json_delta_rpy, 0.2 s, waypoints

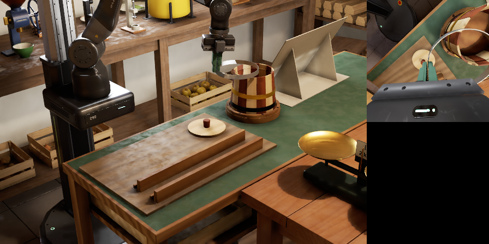R 473 283 215, -4 -8 -100, 53 84 -9, 3. Base. Camera 1838 -976 936, -70 56 -45, 64 77 -4

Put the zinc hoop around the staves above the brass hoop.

{"arm": {"position": {"x": 3.0, "y": 49.6, "z": -1.9}, "rotation": {"roll": 0.4, "pitch": -0.1, "yaw": 5.0}, "grip": 0.00}, "base": {"forward": 0.1, "left": 0.0, "turn_left": 0.0}}
